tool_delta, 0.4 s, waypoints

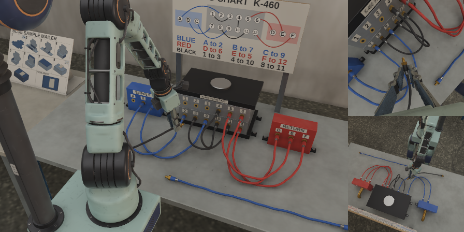R 3 795 987, 22 96 15, 56 0 -83, 18. Base. Camera 1782, 0 61 80, 100 0 0

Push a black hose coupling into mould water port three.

R604509508513500452482 B500501500
